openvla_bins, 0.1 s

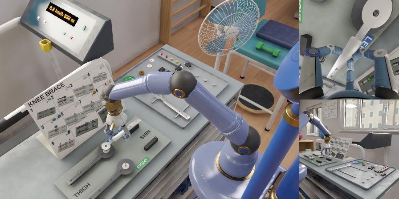R -135 163 1349, 8 74 66, -74 -40 54, 22, tips 0 -26 133, 11 10 129, -12 11 129. Base. Camera 1138, 1 -69 -72

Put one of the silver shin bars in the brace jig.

128 128 128 128 128 128 12 128 128 128 128 128 128 128 128 128 128 128 128
